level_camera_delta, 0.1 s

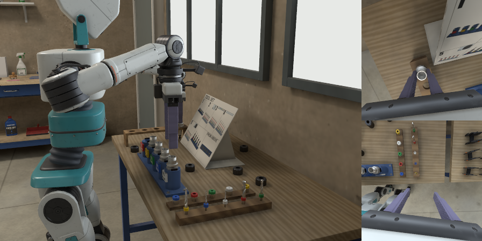R -30 290 955, 0 100 0, 15 0 -99, 80. L -10 466 1911, 0 100 0, 16 0 -99, 32. Base. Camera 580, 0 24 97, 100 1 0

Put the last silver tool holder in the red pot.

R500500500 L501460500500499500490 B500500500
